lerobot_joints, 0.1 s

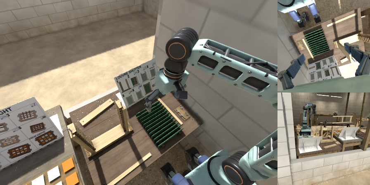R joints 3 4 31 82 -2 95 29, 389 178 491, 0 0 -100, 1 100 0, 138. Torso joints 255. Base. Camera 186 417 948, 53 -30 -79, -48 -88 1
{"j1.pos": 3.0, "j2.pos": 3.6, "j3.pos": 31.4, "j4.pos": 82.1, "j5.pos": -1.9, "j6.pos": 94.7, "j7.pos": 28.6, "grip.pos": 100, "t1.pos": 255.0, "forward.pos": 0.0, "left.pos": 0.0, "turn_left.pos": 0.0}

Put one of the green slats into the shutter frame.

{"j1.pos": 3.5, "j2.pos": 2.2, "j3.pos": 30.5, "j4.pos": 88.3, "j5.pos": -1.4, "j6.pos": 89.9, "j7.pos": 34.0, "grip.pos": 71, "t1.pos": 255.0, "forward.pos": 0.1, "left.pos": 0.0, "turn_left.pos": 0.0}
